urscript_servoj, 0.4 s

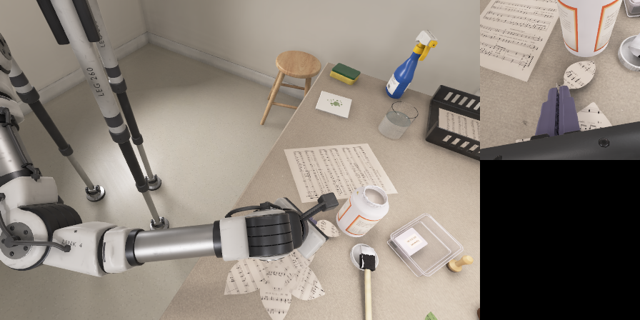R joints -12 62 -67 74 -97 66 -40, 601 582 799, -27 65 -71, 92 39 1, 2. Torso joints 580. Camera 797 329 1324, -59 22 -77, 28 96 6
servoj([-0.2012, 1.0839, -1.1759, 1.2997, -1.6879, 1.1441, -0.6959])
rq_move(251)
set_torso([0.580])

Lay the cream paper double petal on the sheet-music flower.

servoj([-0.1688, 1.1018, -1.1694, 1.3474, -1.6763, 1.1743, -0.6689])
rq_move(255)
